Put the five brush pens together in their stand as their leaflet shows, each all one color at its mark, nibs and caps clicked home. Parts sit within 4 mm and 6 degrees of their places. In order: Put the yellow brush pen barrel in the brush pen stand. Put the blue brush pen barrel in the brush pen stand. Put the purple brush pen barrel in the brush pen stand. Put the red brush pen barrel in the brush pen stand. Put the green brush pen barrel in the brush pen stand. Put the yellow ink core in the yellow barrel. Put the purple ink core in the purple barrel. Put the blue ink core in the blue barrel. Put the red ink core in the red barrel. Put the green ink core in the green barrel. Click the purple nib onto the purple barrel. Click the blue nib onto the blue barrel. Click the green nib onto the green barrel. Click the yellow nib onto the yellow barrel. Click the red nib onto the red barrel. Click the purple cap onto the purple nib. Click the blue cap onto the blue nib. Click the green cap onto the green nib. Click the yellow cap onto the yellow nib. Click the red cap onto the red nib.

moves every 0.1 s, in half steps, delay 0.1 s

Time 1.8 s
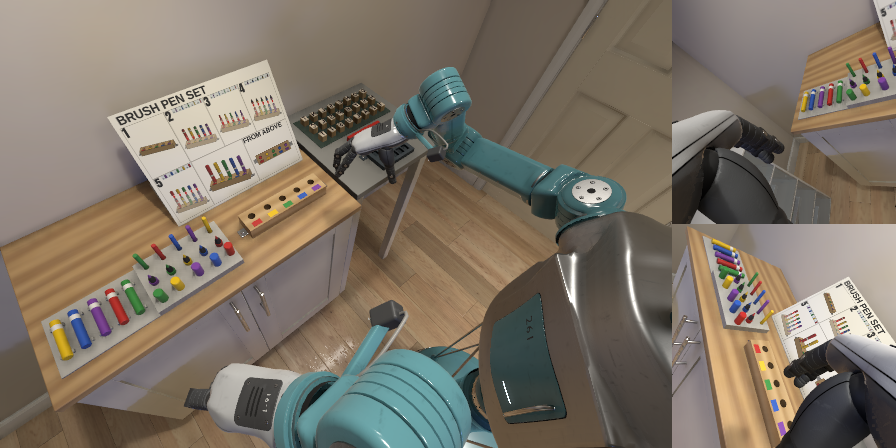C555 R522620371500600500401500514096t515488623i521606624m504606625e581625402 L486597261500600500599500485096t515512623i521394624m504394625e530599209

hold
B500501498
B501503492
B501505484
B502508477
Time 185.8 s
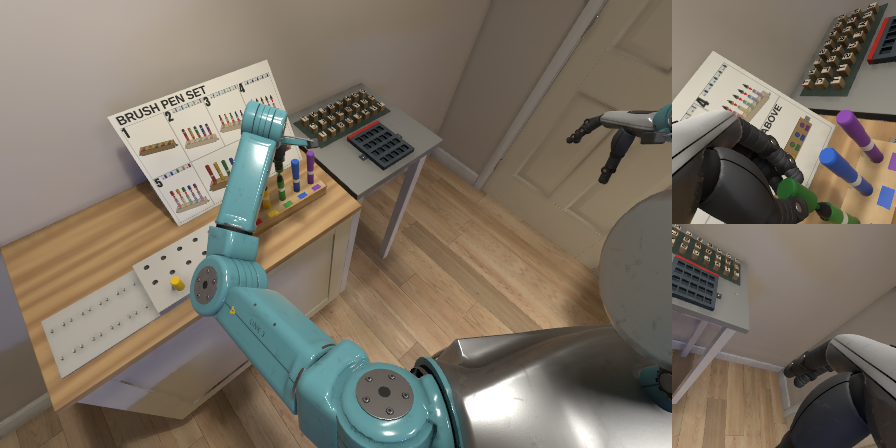C555 R638605377500600500488500599096t515488623i521606624m504606625e686607324 L472635393500600501519501402011t515466624i524441625m506440625e464617303

hold
hold
L498512499501500498500
L497526501
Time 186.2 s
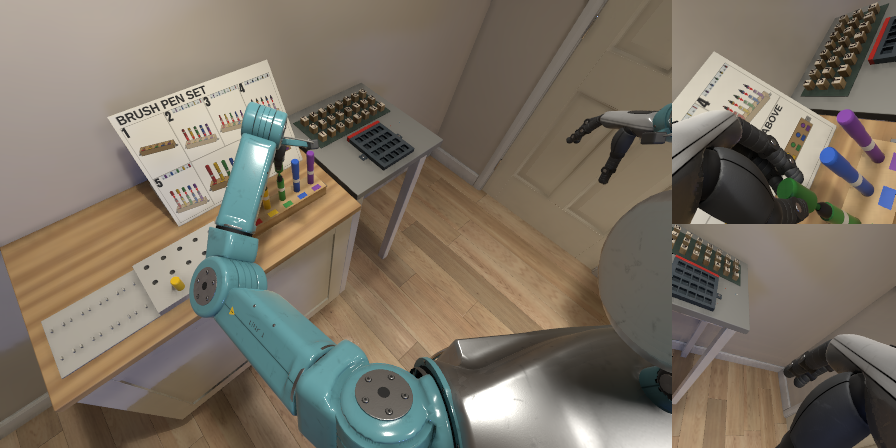C555 R638605377500600500488499599096t515488623i521606624m504606625e686607324 L472636393499600502519502402011t515466624i524441625m506440625e464617302

L499534502
L500534500
L500530500
L500524500
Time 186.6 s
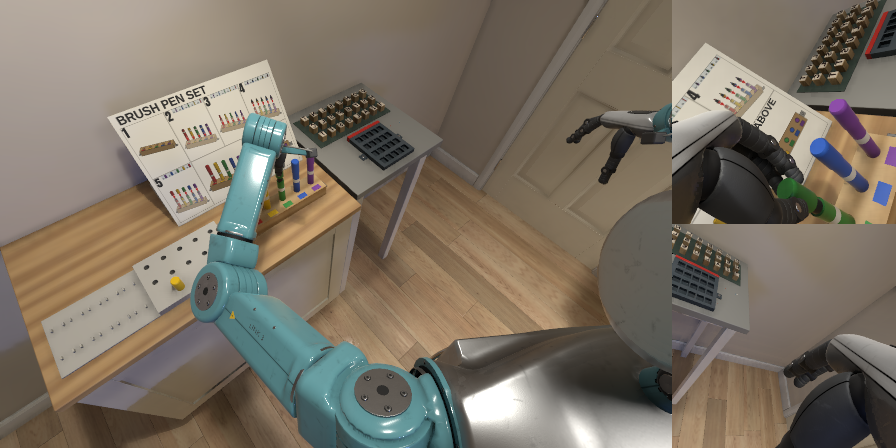C555 R638605377500600500488500599096t515488623i521606624m504606625e686607324 L471642393500600502519502402011t515466624i524441625m506440625e464620301

L500520500
L500514500
L500512500500500500500
L500510500
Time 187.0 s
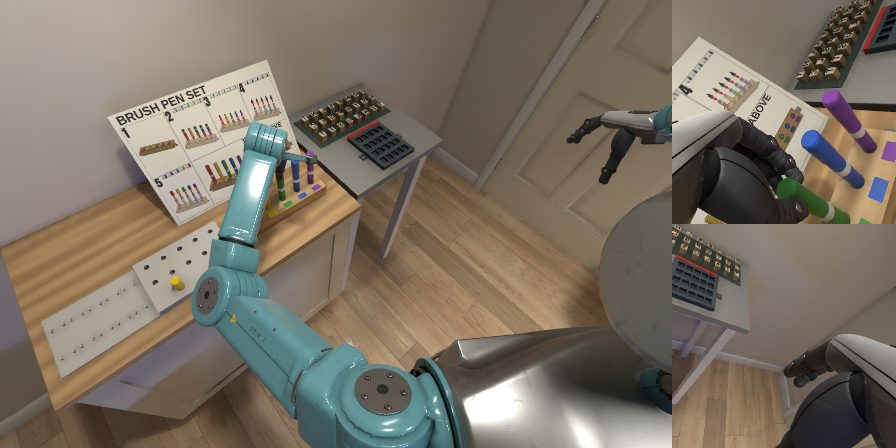C555 R638605376500600501488499599096t515488623i521606624m504606625e686607324 L471645393500600503519503402011t515466624i524441625m506440625e464621300

L500498500
L499488497
L500486500
hold
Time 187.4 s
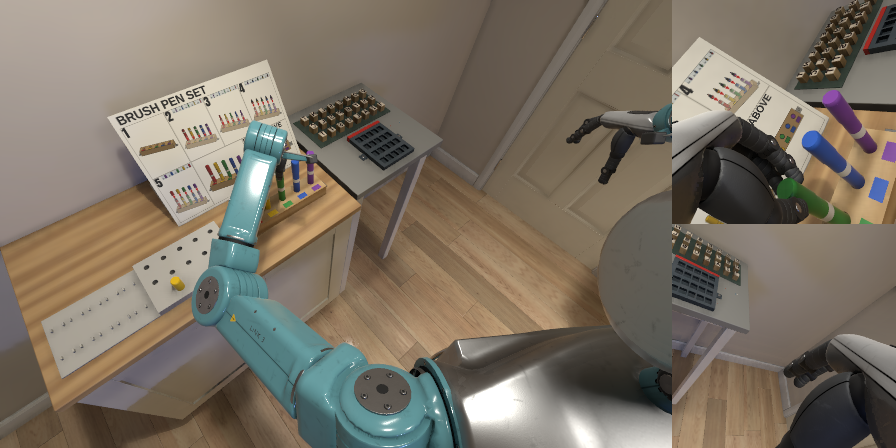C555 R638606377500600500488500599096t515488623i521606624m504606625e686607324 L471644393500600503519503402011t515466624i524441625m506440625e464621300

hold
L500500500
L500502500t502486496i498508497m500506498
L500506500t501495499i499503499m500502499
L500512500t500501500i500499500m500499500
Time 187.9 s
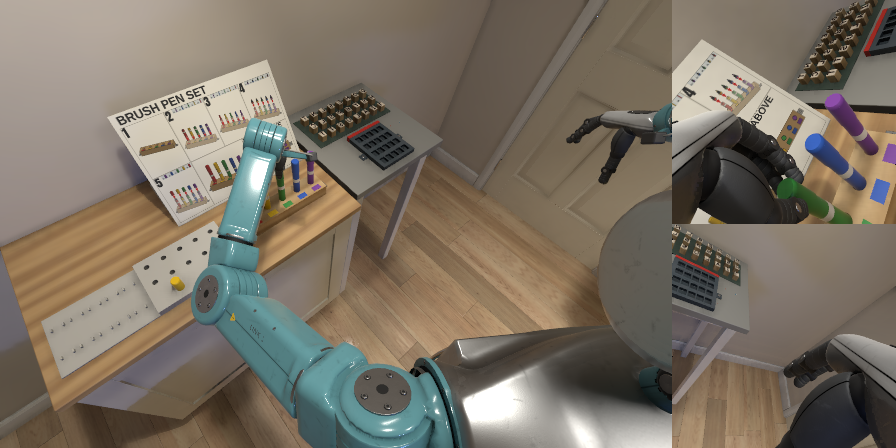C555 R638605377500600500488499599096t515488623i521606624m504606625e686607324 L471643393500600503519503402011t515466624i524441625m506440625e464621300

Lt500501500i500499500m500499500
Lt500502500i500498500m500498500
Lt500502500i500498500m500498500
L499494497t500505500i500493500m500494500
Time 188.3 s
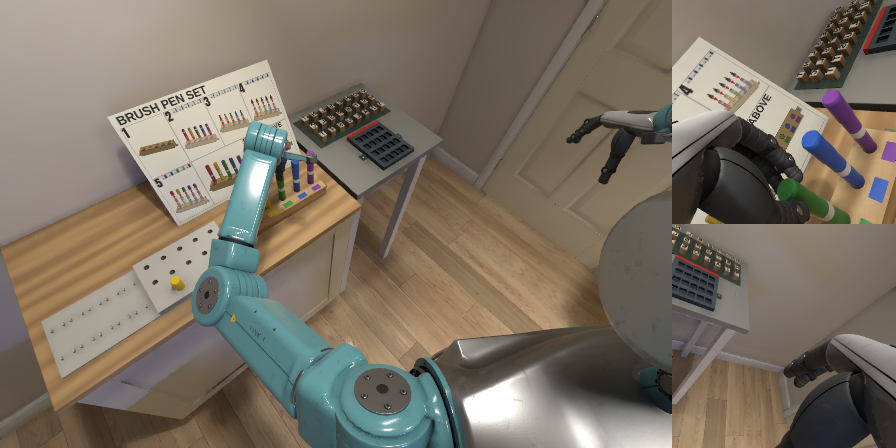C555 R638605377500600501488499599096t515488623i521606624m504606625e686607324 L471645393500600503519503402016t514469624i525439626m505438625e464621300

L491466488m500494500
L478442474i499496500m501496500
L457454446t501502500
L438484422
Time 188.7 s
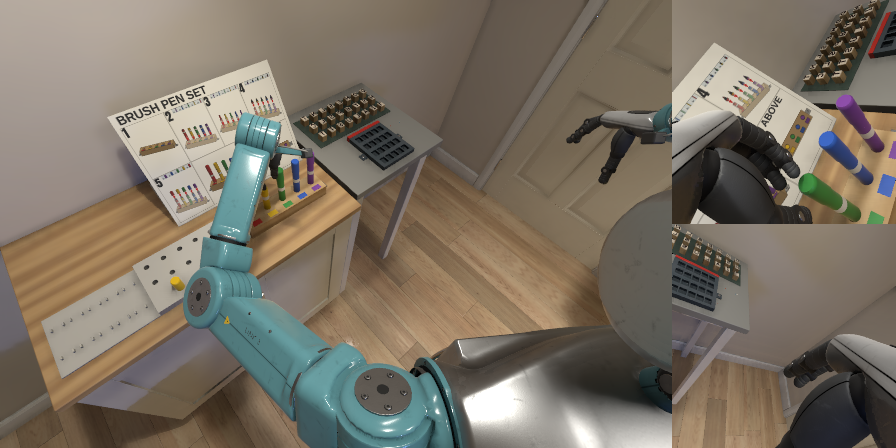C555 R638605377500600500488499599096t515488623i521606624m504606625e686607324 L468637389500600503519503402026t514473624i524432626m506432625e462619299

L428508412498500499500
L428518412
L429524414e452472398
L430528415497500501500
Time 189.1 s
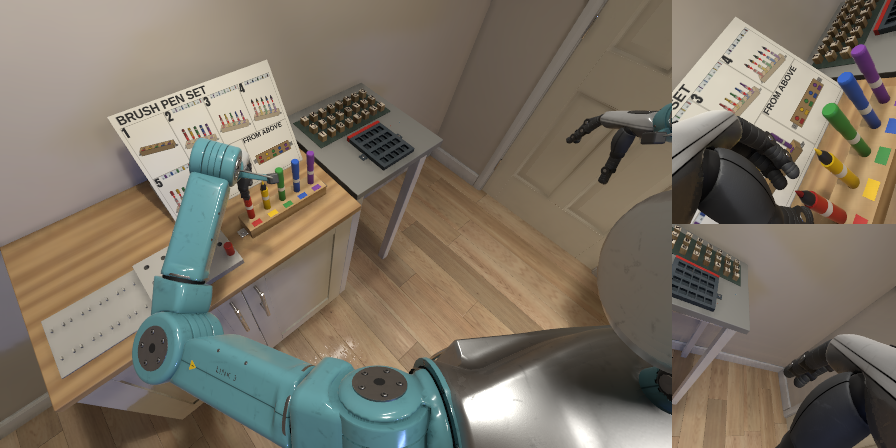C555 R638605377500600500488499599096t515488623i521606624m504606625e686607324 L455638372500600503519503402027t515474624i524432626m506432625e451617281

L431536414
L434542417e465392398
L442538427498500499500e475338426
L448536432497500498500
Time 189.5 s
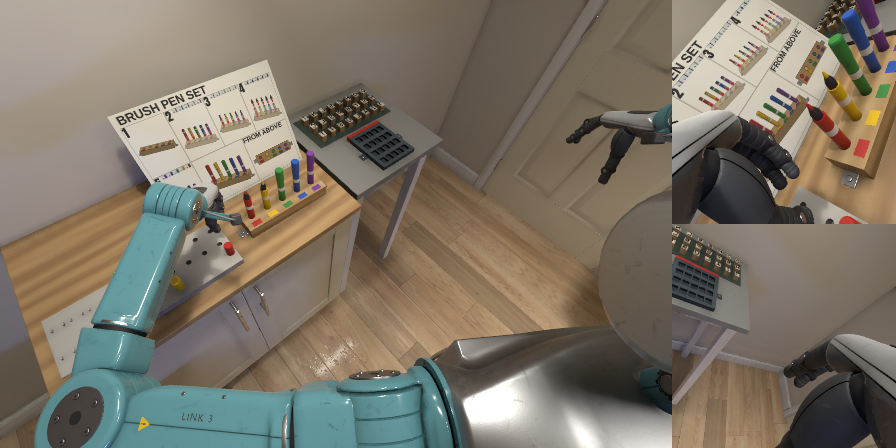C555 R638605377500600500488499599096t515488623i521606624m504606625e686607324 L441646354500600502519502402027t515474624i524432626m506432625e442603257

L443536429
L435540423
L430540420
L431542418
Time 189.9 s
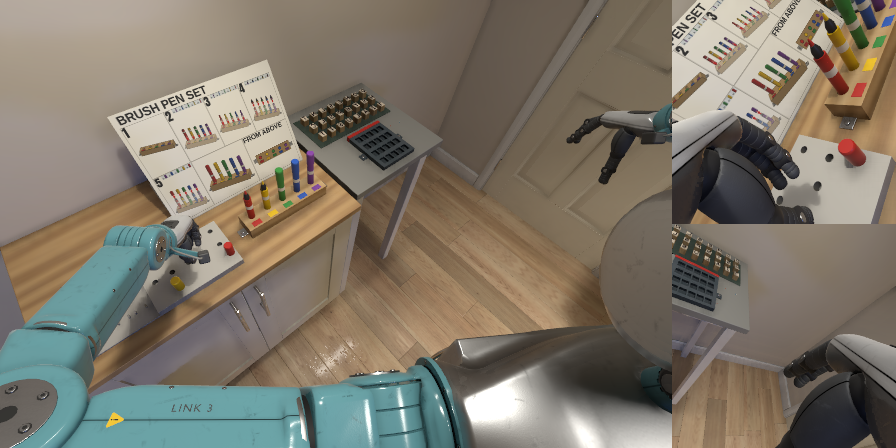C555 R638606377500600500488499599096t515488623i521606624m504606625e686607324 L429654339500600500519500402027t515474624i524432626m506432625e443575251

L448534437
L475518468
hold
hold
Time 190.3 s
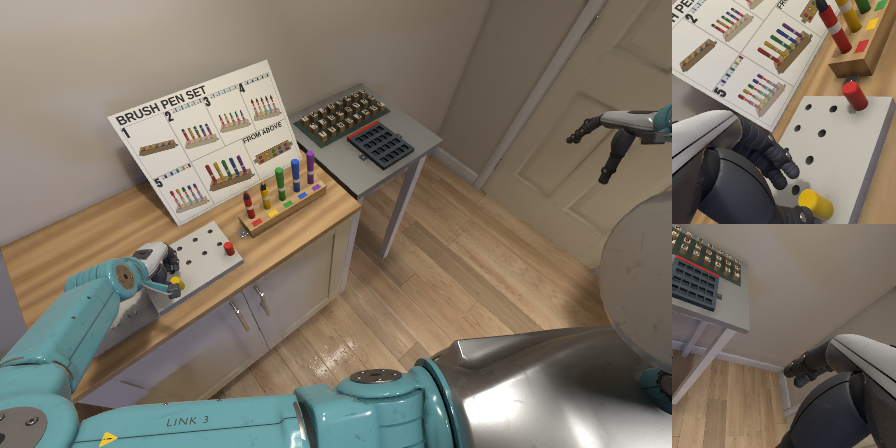C555 R638605376500600501488499599096t515488623i521606624m504606625e686607324 L418660326500600501519501402027t515474624i524432626m506432625e443575245

hold
L500514500497498501500
L500528500
L502534501
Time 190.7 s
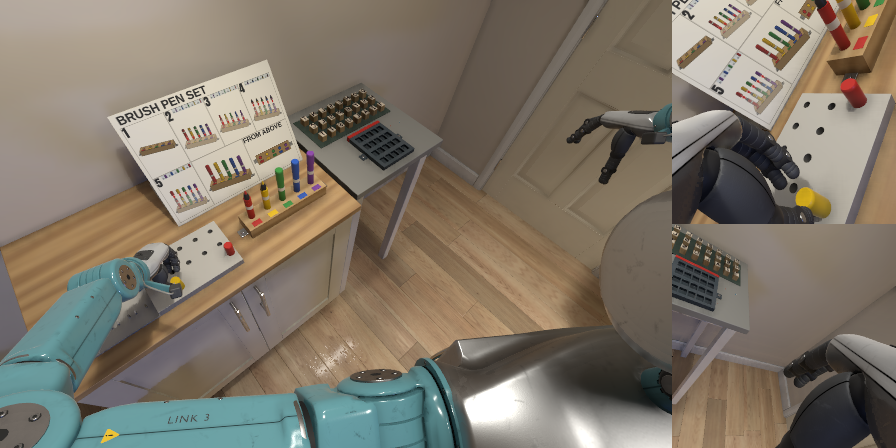C555 R638605376500600501488499599096t515488623i521606624m504606625e686607324 L418661326500600500520500402027t515474624i524432626m506432625e443575246

L500534500t500497500i500503500m500502500
L500524500t500495500i500506500m500504500
L500512500t500495500m500504500
L500504500t500495500i500506500m500505500
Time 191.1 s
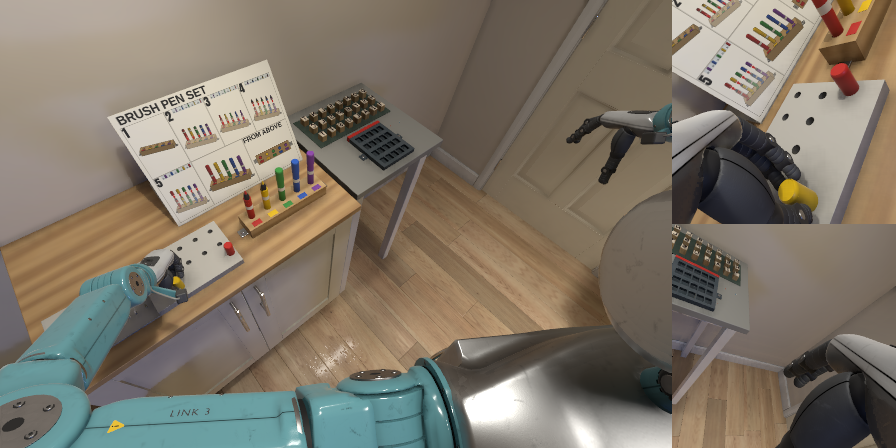C555 R638605377500600501488499599096t515488623i521606624m504606625e686607324 L418668326500600499520499402020t515471624i524436626m506435625e442579248

Lt500496500i500506500m500505500
Lt500498500i500506500m500505500
Lt500496499i500502499m500501499
Lt501488496i499504498m500503498
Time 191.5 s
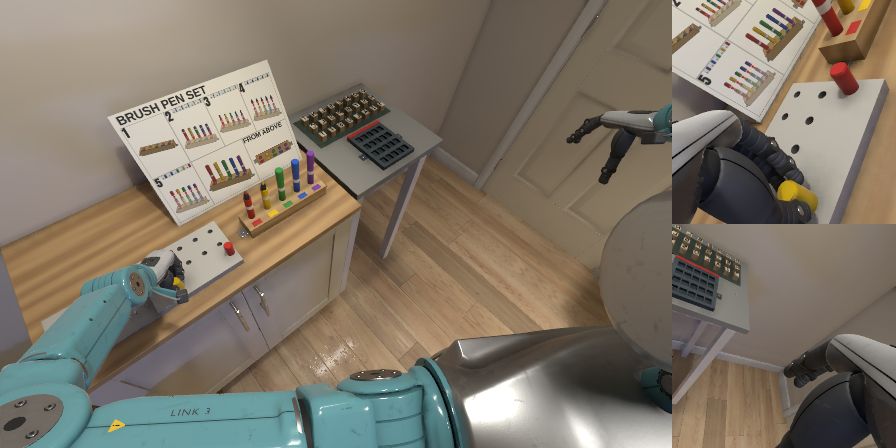C555 R638605377500600501488499599096t515488623i521606624m504606625e686607324 L418668326500600500520500402014t515469625i524441626m507439626e442579248

Lt502480493i498507496m499506496
L503494504t502481493i498509496m499508496
L514468517t502482494i498510497m499509497
L528442536m500509497
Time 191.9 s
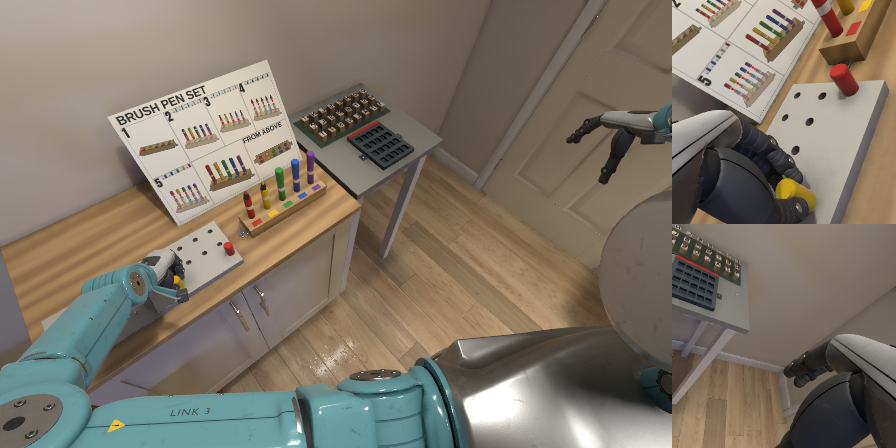C555 R638605377500600500488499599096t515488623i521606624m504606625e686607324 L419667327500600499520499402011t515466624i524441625m506439624e442579248

L546434558
L558442573i498510496
L563448581
L560448582503502499500
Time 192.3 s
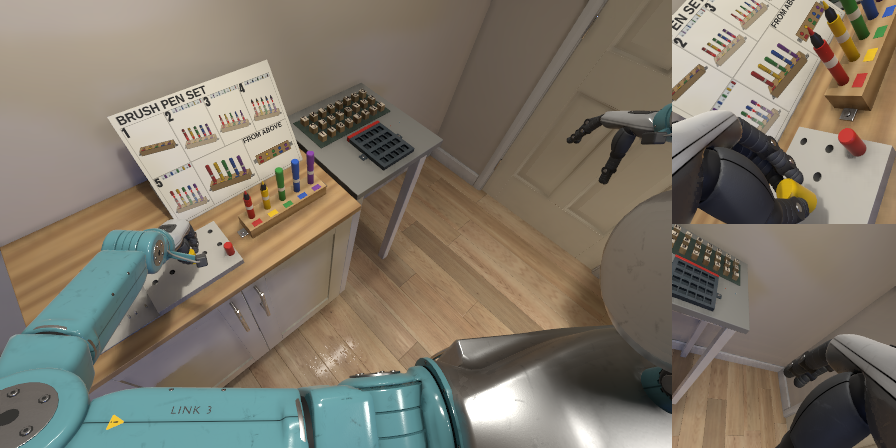C555 R638605377500600501488499599096t515488623i521606624m504606625e686607324 L429654340500600499520499402011t515466624i524441625m506439625e443576250

L556448577
L551448572502498501500e509654553
L552448575502498501500
L562448583
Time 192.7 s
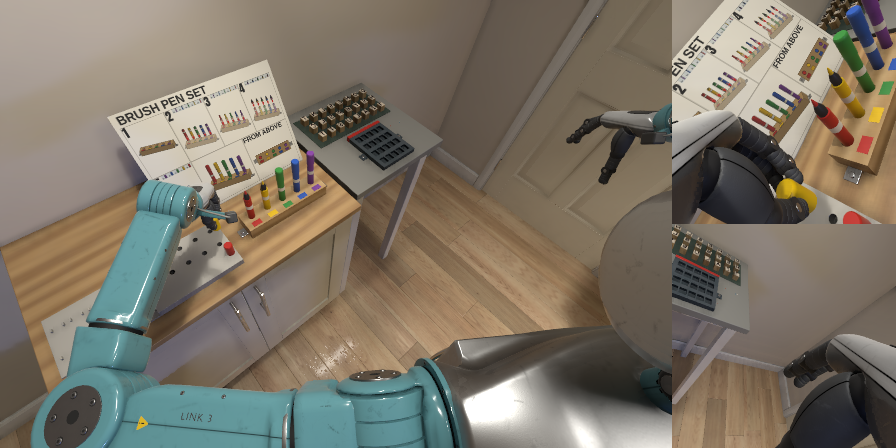C555 R638605376500600501488499599096t515488623i521606624m504606625e686607324 L440643356500600501520501402011t515466624i524441625m506439625e442602258

L568460584
L569472586502500501500
L568486588
L568496588
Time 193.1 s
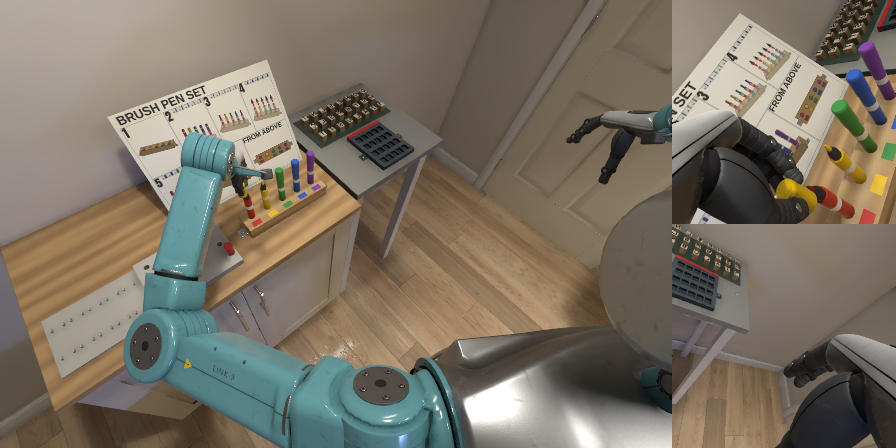C555 R638605377500600501488499599096t515488623i521606624m504606625e686607324 L454636374500600501520501402011t515466624i524441625m506439625e450614280

L546500560
L520500525
hold
hold
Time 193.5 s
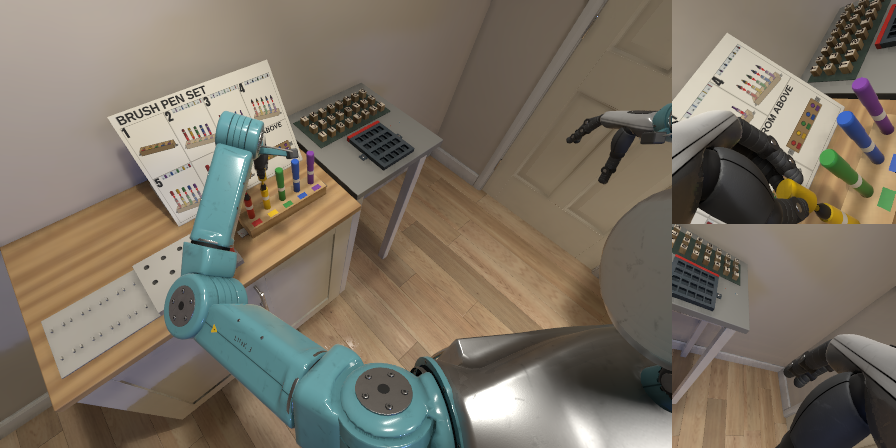C555 R638605377500600500488499599096t515488623i521606624m504606625e686607324 L462635385500600501520501402011t515466624i524441625m506439625e457616294

L498500499502500501500
hold
L498504499
L497518501
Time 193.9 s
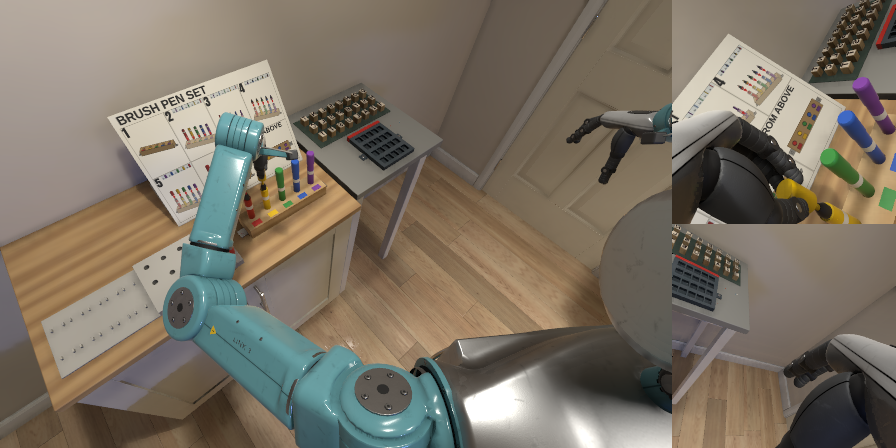C555 R638605377500600500488499599096t515488623i521606624m504606625e686607324 L462635385499600502520502402011t515466624i524441625m506439625e457616294

L499528502502500501500
L499534502
L500534500
L500528500
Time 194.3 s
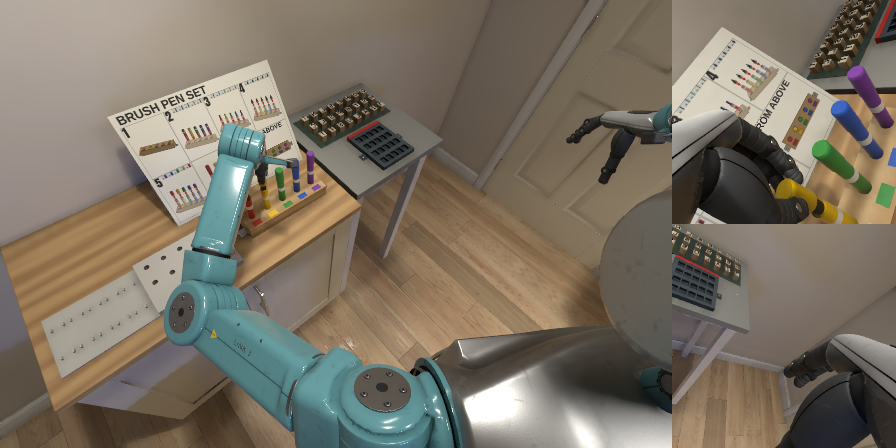C555 R638605377500600500488499599096t515488623i521606624m504606625e686607324 L462641385499600503520503402011t515466624i524441625m506439625e457618292

L500522500
L500518500
L500514500
hold
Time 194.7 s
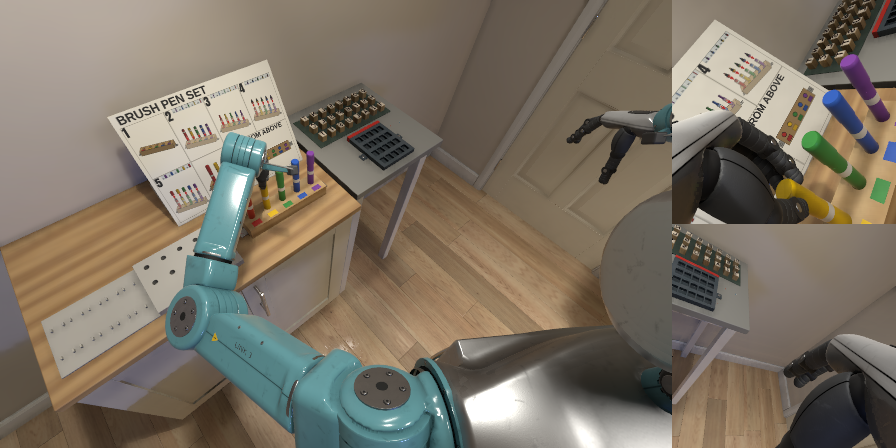C555 R638605376500600501488499599096t515488623i521606624m504606625e686607324 L462645385499600503520503402011t515466624i524441625m506439625e457620291

L498506499
L500494500498500499500
L500486500
hold
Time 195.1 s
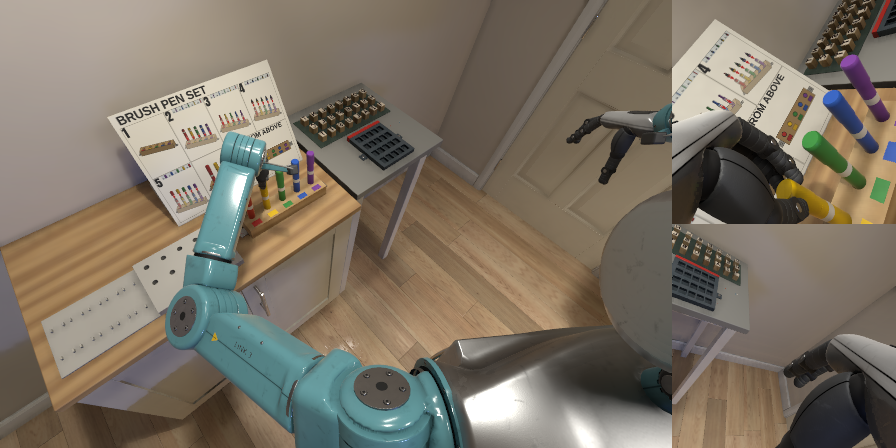C555 R638605377500600500488499599096t515488623i521606624m504606625e686607324 L462645385499600503520503402011t515466624i524441625m506439625e457620291

hold
L500498500
hold
L500502500t501489497i499506498m500506498
L500508500t500498500i500501500m500501500
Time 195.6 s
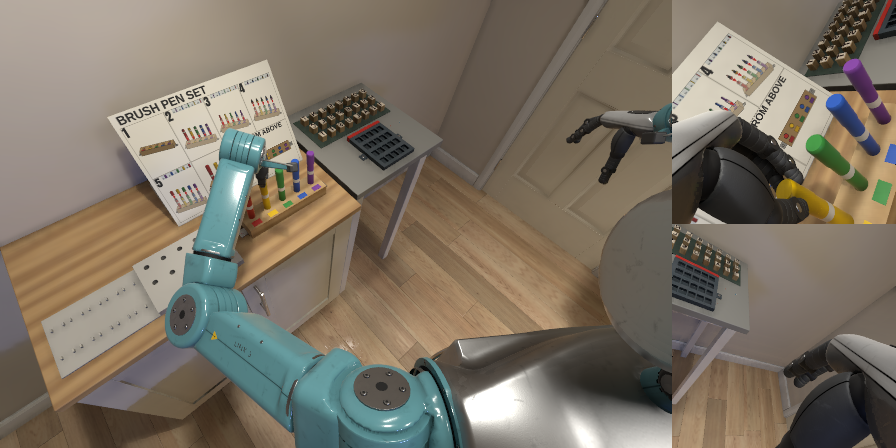C555 R638605377500600500488499599096t515488623i521606624m504606625e686607324 L462643385499600503520503402011t515466624i524441625m506439625e457619292

L500510500t500501500i500499500m500499500
Lt500501500i500498500m500498500
L500502500t500501500i500498500
Lt500502500i500497500m500498500
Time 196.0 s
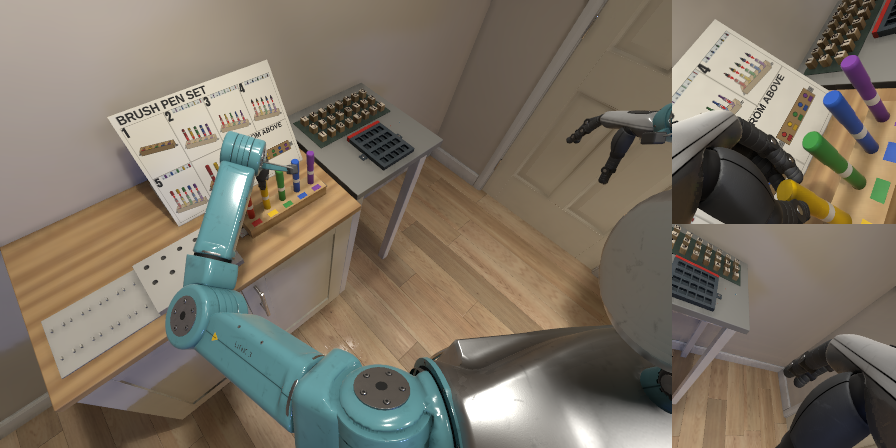C555 R638605377500600500488499599096t515488623i521606624m504606625e686607324 L462645385499600503520503402016t515469624i525439625m506437625e457620292

L497486496t500506500i499493500m500494500
L492456486m500495500
L480444466t500503500m500497500
L464466437498500499500
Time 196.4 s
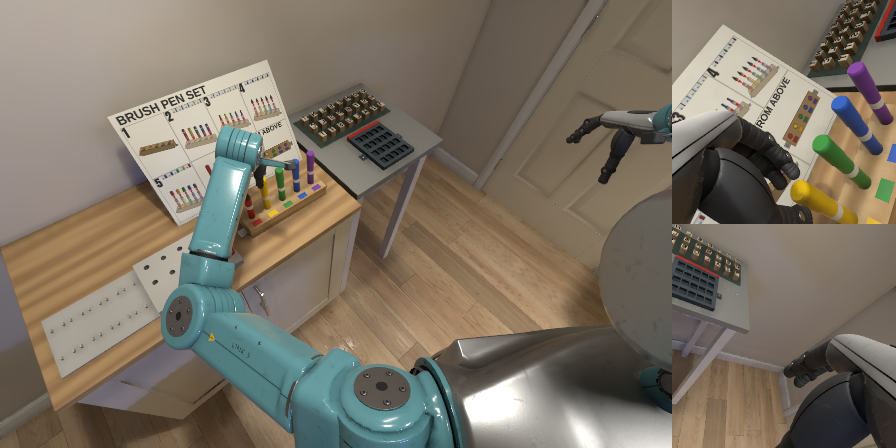C555 R638605377500600500488500599096t515488623i521606624m504606625e686607324 L461641384499600503520503402025t515473624i524434625m506432625e457618291

L453498416
L450528413
L454550422498502499500
L460568432497502498500e471466408
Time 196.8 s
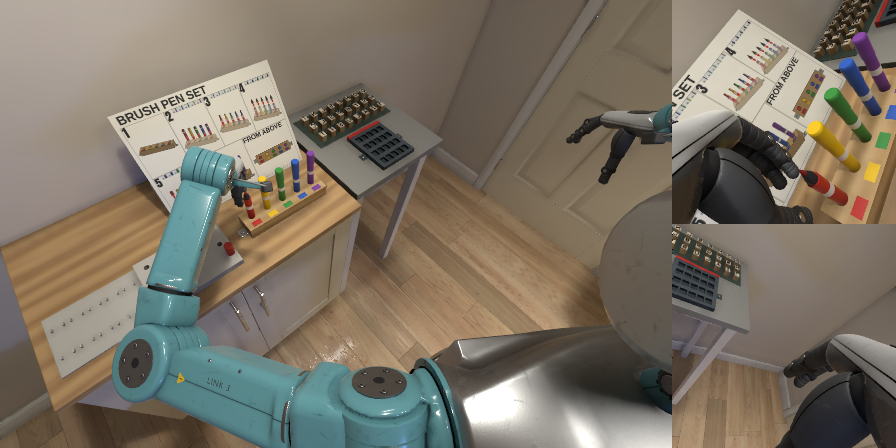C555 R638605377500600500488499599096t515488623i521606624m504606625e686607324 L452639368499600502520503402027t515474624i524432625m506432625e448614275

L465580439
L467584440
L473572450498500499500
L485540473
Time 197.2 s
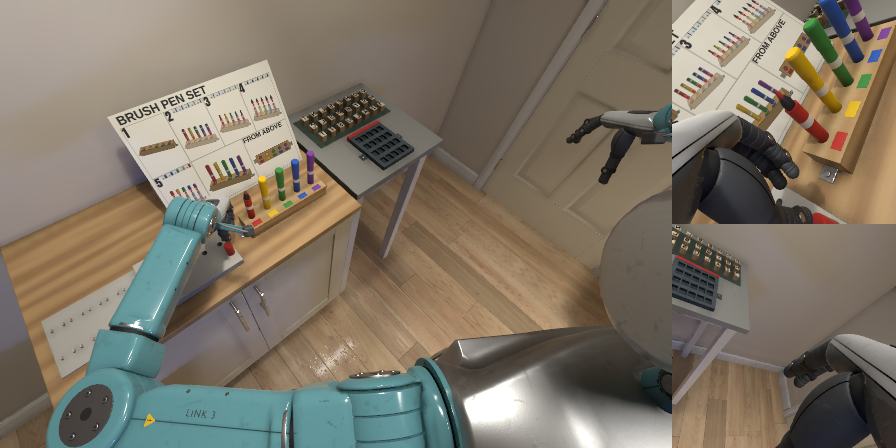C555 R638605377500600500488499599096t515488623i521606624m504606625e686607324 L444657353500600501519501402027t515474624i524432625m506432625e443606257

hold
hold
hold
L501514498
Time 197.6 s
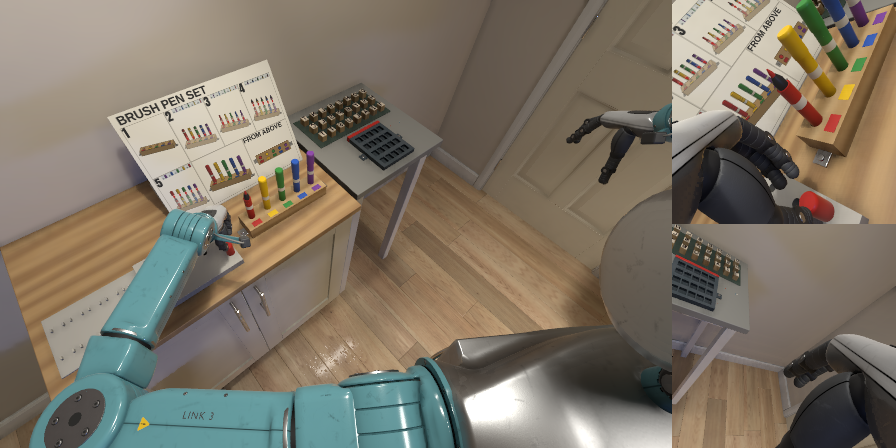C555 R638605377500600500488500599096t515488623i521606624m504606625e686607324 L443660351500600501519501402027t515474624i524432625m506432625e442603255

L499528497497500501500
L499536497
L500534500t500496500i500503500m500503500
L501526498t500494500i500505500m500505500
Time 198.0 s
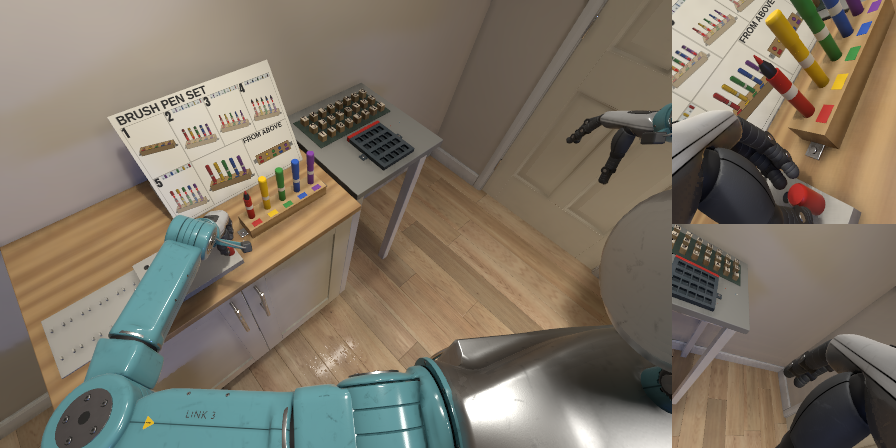C555 R638605377500600500488499599096t515488623i521606624m504606625e686607324 L443666350500600499519499402027t515474624i524432625m506432625e443606255

L500512500t500494500i500505500m500505500
L500504500t500495500i500505500m500505500
Lt500496500i500505500m500505500
Lt500499500i500501500m500501500
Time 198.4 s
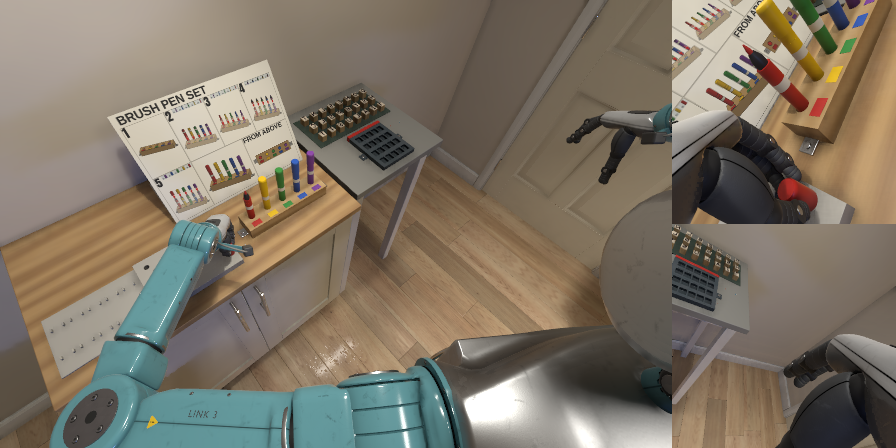C555 R638605377500600501488499599096t515488623i521606624m504606625e686607324 L443668350500600499519499402016t515468625i524438626m506437626e443608255

Lt501492497i499503498m500503498
Lt502484494i499506497m500506496
Lt502480493i499509497m500509496
L501494503
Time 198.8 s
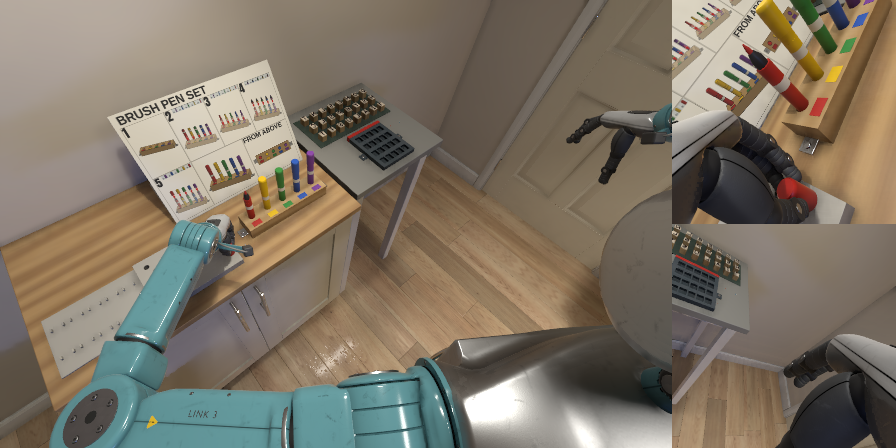C555 R638605377500600500488499599096t515488623i521606624m504606625e686607324 L443668350500600499519499402013t515466624i524439625m506438625e443608255

L505460512t502483494
L511424525
L516406541502500501500m499510496
L521406553
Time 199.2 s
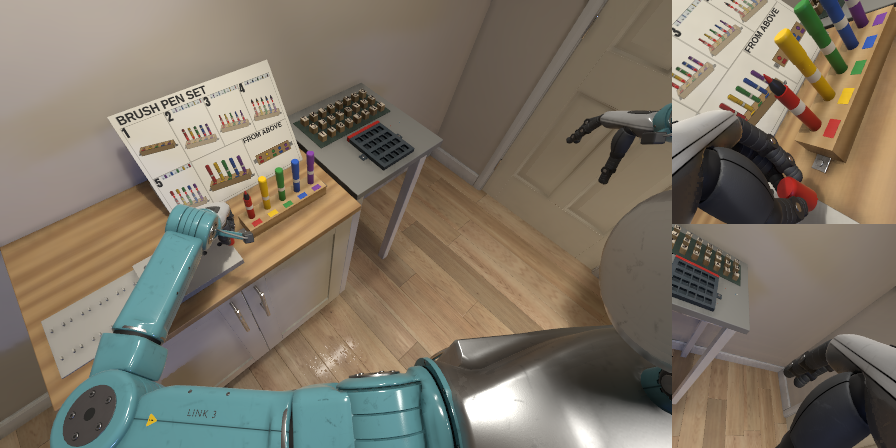C555 R638605377500600500488499599096t515488623i521606624m504606625e686607324 L444660353500600499519500402012t515465624i524439625m507438625e443607257

L522406558503500499500
L523412561
L529436571502500501500
L533462580503500502500
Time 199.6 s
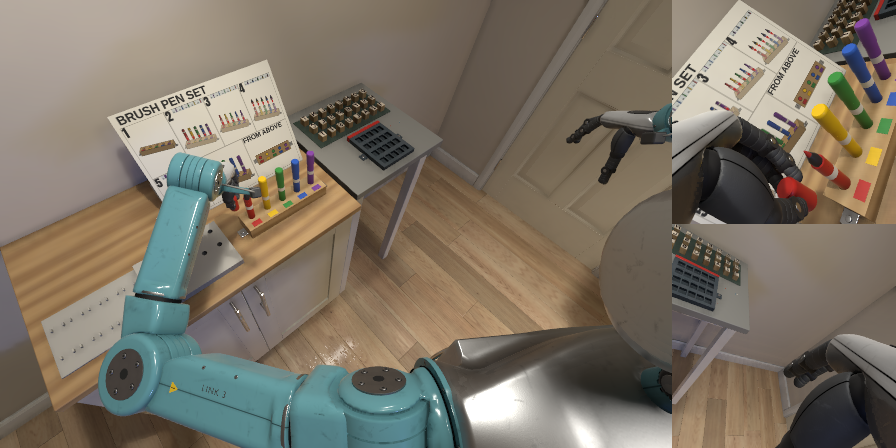C555 R638605377500600501488499599096t515488623i521606624m504606625e686607324 L448640365500600501519501402012t515465624i524439625m506438625e446613271

L524482555
L509494521
hold
hold
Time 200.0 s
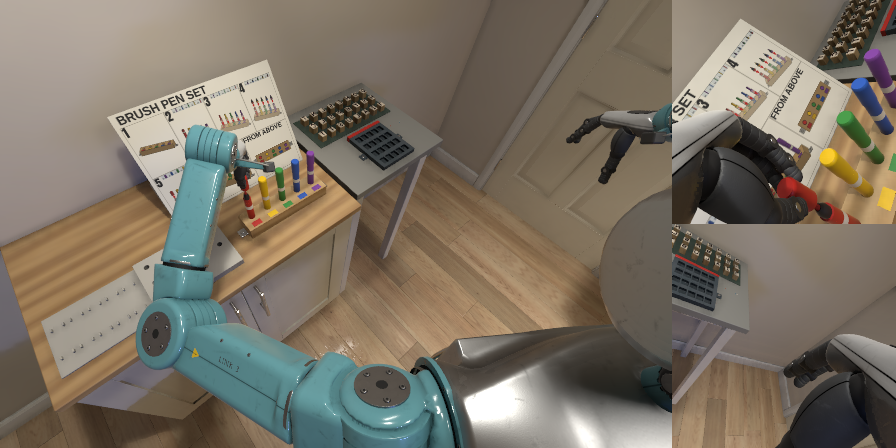C555 R638605377500600501488499599096t515488623i521606624m504606625e686607324 L453635376499600502519502402012t515465624i524439625m506438625e452615285

L498512499502500501500
L499526497
L497534496502500501500
L498534499
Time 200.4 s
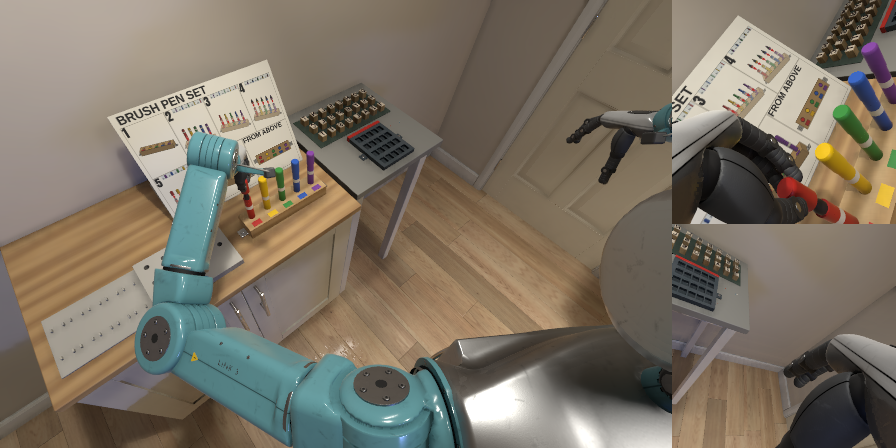C555 R638605377500600500488499599096t515488623i521606624m504606625e686607324 L453639376499600503519503402012t515465624i524439625m506438625e451616283

L500530500
L502524501
L500518500
L500516500
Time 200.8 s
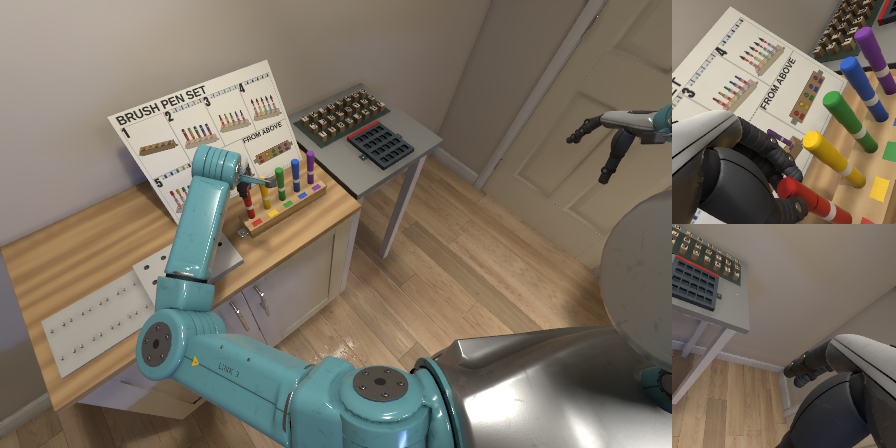C555 R638605377500600500488499599096t515488623i521606624m504606625e686607324 L453645376499600503519504402012t515465624i524439625m506438625e452618281

hold
hold
L500496500
L500486500
